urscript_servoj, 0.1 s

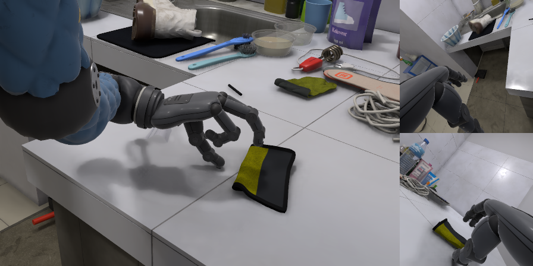R joints 11 5 0 61 -72 -100 112, 336 -493 45, -20 -66 -72, -20 -69 69, 62, tips 17 5 123, 27 83 125, 6 83 125, -13 40 67. L joints 16 -4 -56 111 -21 -100 49, 361 -41 186, 0 0 -100, -100 0 0, 96, tips 17 13 122, 29 -106 123, 6 -107 125, -18 -107 121. Torso joints 506. Camera -282 -376 409, 87 -8 -48, -7 -100 4
servoj([0.1860, 0.0796, -0.0002, 1.0596, -1.2496, -1.7417, 1.9550]) # right
rq_move(90) # right
set_thumb([0.017, 0.005, 0.123]) # right
set_index([0.027, 0.083, 0.125]) # right
set_middle([0.006, 0.083, 0.125]) # right
set_ring([-0.013, 0.040, 0.067]) # right
servoj([0.2709, -0.0650, -0.9699, 1.9431, -0.3677, -1.7483, 0.8559]) # left
rq_move(0) # left
set_thumb([0.017, 0.013, 0.122]) # left
set_index([0.029, -0.106, 0.123]) # left
set_middle([0.006, -0.107, 0.125]) # left
set_ring([-0.018, -0.107, 0.121]) # left
set_torso([0.506])

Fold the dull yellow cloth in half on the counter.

servoj([0.1168, 0.0669, 0.0334, 1.3216, -1.1746, -1.7409, 1.7848]) # right
rq_move(86) # right
set_ring([-0.013, 0.040, 0.066]) # right
